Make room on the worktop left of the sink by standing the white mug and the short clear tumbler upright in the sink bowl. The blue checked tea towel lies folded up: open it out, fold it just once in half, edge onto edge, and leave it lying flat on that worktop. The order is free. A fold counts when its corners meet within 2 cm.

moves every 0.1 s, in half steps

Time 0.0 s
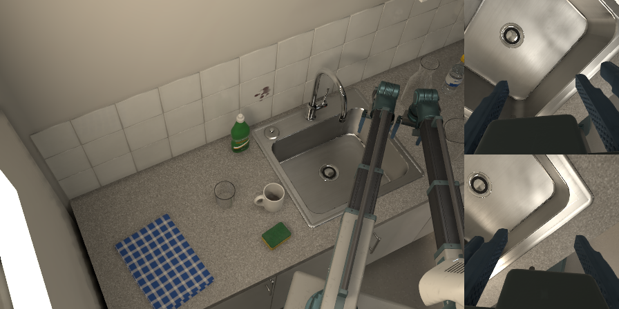C558 R658899510501600500595499468080e657836485 L629899517500600500595500468080e621836493

R500496497 L500496497
R496496482500498500500 L488496489
R490496459500494500493 L469496475500500500493
R482496428500490500500 L444496458
R473494407500486500495 L426494445500500500488
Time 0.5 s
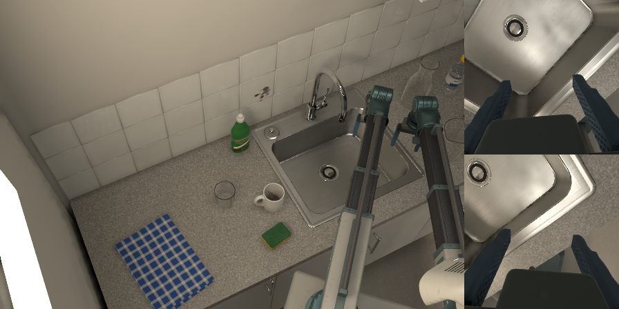C558 R656899500501600500596499473068e655836477 L620899511500600500595500468068e615836488

R469496396500484500500 L415496439
R467496395500484500495 L412496437502500501496
R469496396500484500500 L410496440
R473496394500484500494 L409496442500500500496
R474496393500484500500 L408496444
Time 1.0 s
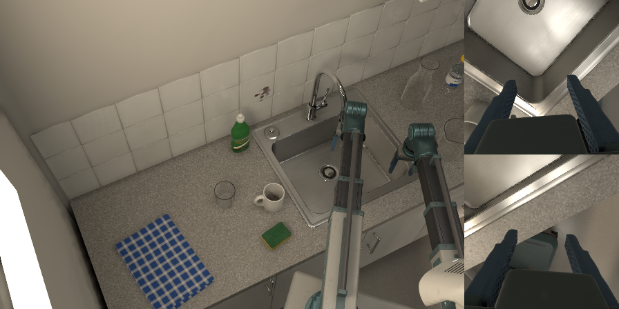C558 R648899473501600500599499487057e648836450 L597899496500600500595500468060e595836472

R471496393500482500495 L405496444499500502496
R467496395500482500500 L404496446
R466496399499484502495 L407496448500500500496
R466498397499482502500 L407496451
R474498420500486500500 L407496451
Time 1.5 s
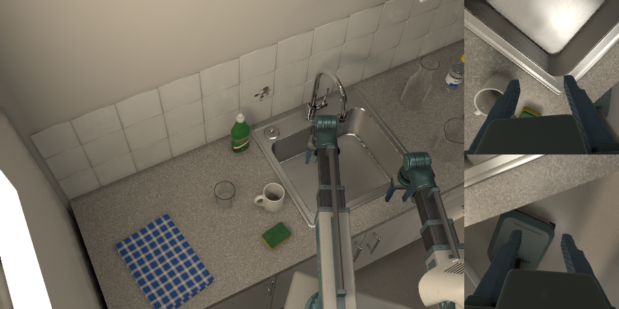C558 R639899447500600500600500503047e641836423 L572899483501600500595499468052e573836459

R489498460 L431496463
R499498492 L468498482
hold
hold
hold
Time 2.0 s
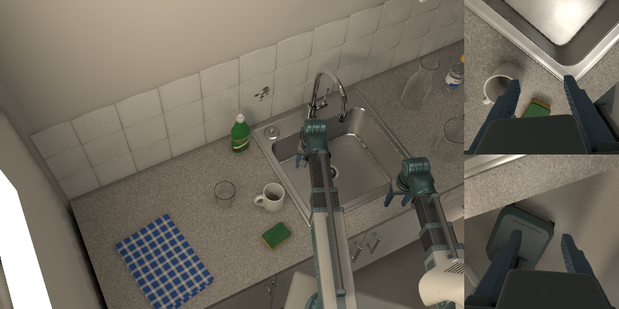C558 R638899444501600500600499504047e640836419 L565899480500600500595500467052e566836455

hold
hold
R501498496
hold
R501498496
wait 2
R495498477500498500489 L487496488500500500492
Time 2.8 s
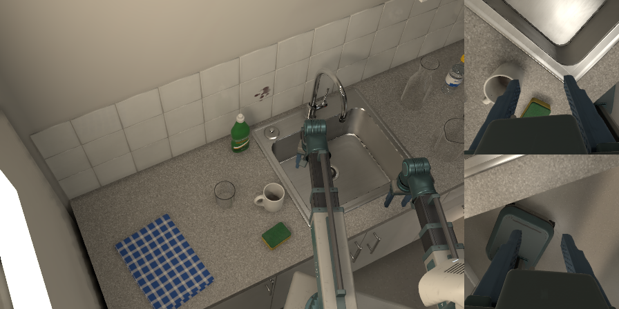C558 R638899444501600500600499504047e640836418 L565899480500600500595500467052e566836455

R487498453500494500500 L471496479
R479496430500490500500 L455496470
R472496419500486500500 L444496468502500501500
R469498413499486502500 L442496468
R469498416499488502500 L457498474
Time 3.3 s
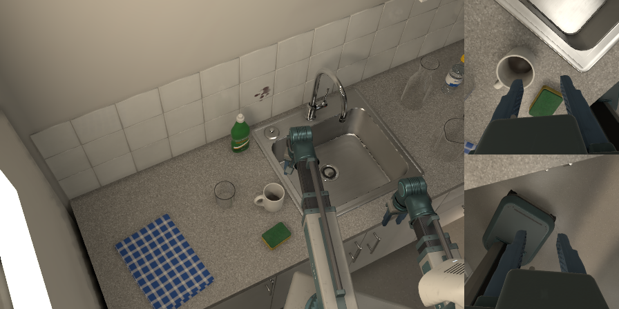C558 R631899425500600500599500514036e636836402 L552899473500600500595500468044e557836448

R480498446500492500500 L480498486
L498498496499500502500
hold
hold
hold
hold
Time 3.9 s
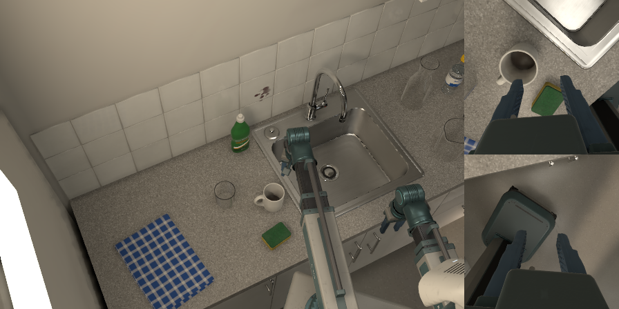C558 R629899421501600500599499517036e634836396 L551899472499600500595501468044e555836447

R501498481499498502500 L482498487
R499498470499496502500 L467498477
R499498474500496500500 L472496480
hold
hold
